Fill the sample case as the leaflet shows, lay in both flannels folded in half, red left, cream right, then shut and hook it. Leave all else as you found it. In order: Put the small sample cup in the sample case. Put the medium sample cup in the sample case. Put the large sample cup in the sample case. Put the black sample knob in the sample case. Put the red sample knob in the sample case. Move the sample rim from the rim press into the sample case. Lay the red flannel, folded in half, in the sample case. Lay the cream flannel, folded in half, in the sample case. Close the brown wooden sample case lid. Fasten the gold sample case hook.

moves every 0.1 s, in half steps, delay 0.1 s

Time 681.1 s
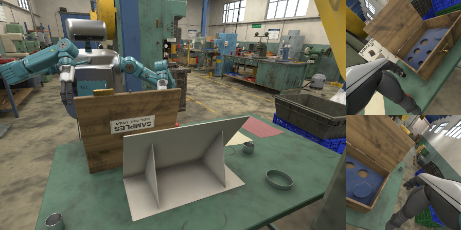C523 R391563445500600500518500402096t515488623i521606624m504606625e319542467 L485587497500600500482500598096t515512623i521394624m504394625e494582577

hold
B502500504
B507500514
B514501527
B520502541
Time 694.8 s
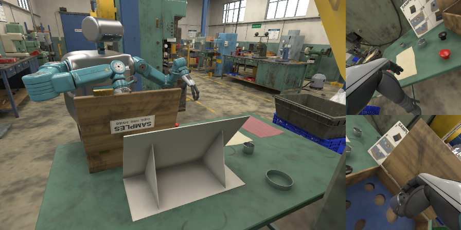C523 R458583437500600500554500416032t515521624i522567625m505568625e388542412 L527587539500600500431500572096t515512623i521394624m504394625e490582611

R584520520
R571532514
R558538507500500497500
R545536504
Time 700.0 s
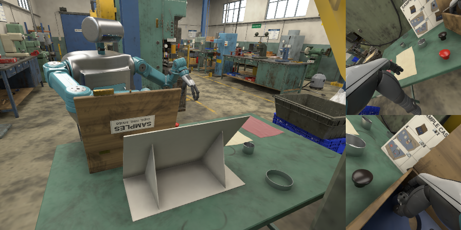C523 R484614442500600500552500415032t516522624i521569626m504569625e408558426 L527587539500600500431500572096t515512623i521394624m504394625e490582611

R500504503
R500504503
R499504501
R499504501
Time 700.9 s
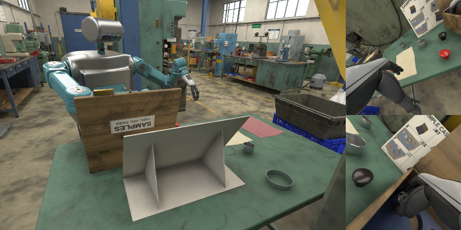C523 R484615442500600499552499414032t516522624i521568626m504569625e408559427 L527587539500600500431500572096t515512623i521394624m504394625e490582611

R500504503
hold
R499502501
R500500500
R500502500
R500500500
R497500500
R496502499
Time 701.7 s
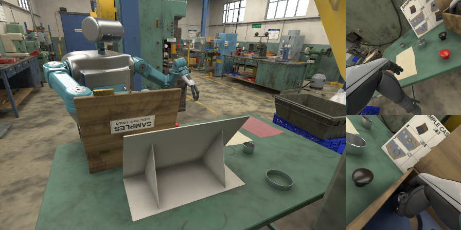C523 R484615442500600500552500415032t515522624i521568626m504569625e408559427 L527587539500600500431500572096t515512623i521394624m504394625e490582611

R499504499
R499506499
hold
R500508500
R499506499
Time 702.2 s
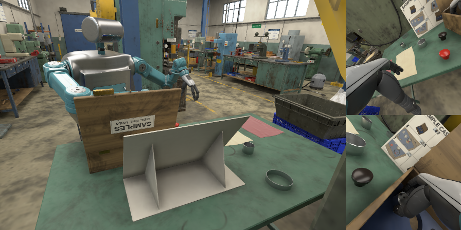C523 R484615442500600499552500415032t515521624i521568625m504569625e407559426 L527587539500600500431500572096t515512623i521394624m504394625e490582611

R496504502
R497504503
hold
R499500504
R499502507
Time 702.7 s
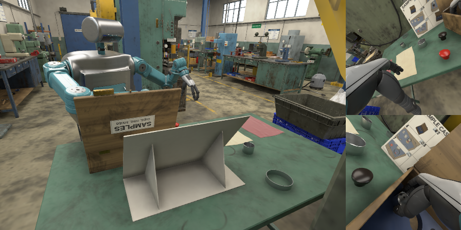C523 R484615442500600499552499415032t515521624i521568626m504569625e407559426 L527587539500600500431500572096t515512623i521394624m504394625e490582611

R500502506
R502500504
R500502503
R500504503
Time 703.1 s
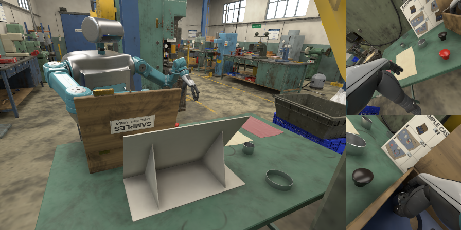C523 R484615442500600499552499415032t515522624i521568626m504569625e408559427 L527587539500600500431500572096t515512623i521394624m504394625e490582611

R500506500
hold
R500508503
R500506503
R503504503
R504504501
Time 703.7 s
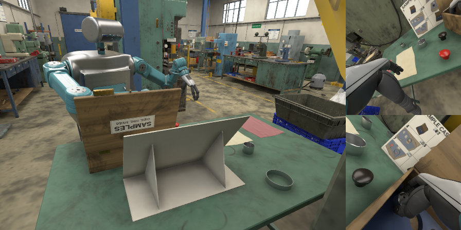C523 R484615442500600499552499415032t514522624i521568625m504569625e408559427 L527587539500600500431500572096t515512623i521394624m504394625e490582611

hold
R500500500
R501502499
R501500499t504521495
